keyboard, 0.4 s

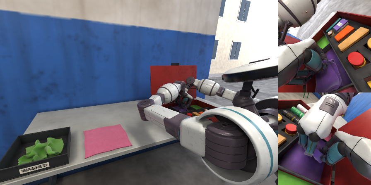R 420 472 1250, -4 100 6, -91 -2 -41, 2, tips 25 41 153, 34 65 155, 6 63 155. L 452 471 1178, -7 98 18, -91 1 -41, 5, tips 19 -42 154, 30 -67 155, 5 -67 156. Base. Camera 1361, 1 28 96, 100 -2 0

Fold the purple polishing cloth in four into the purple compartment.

R> d29 f8 w13 x2 L> d28 f8 w13 x5
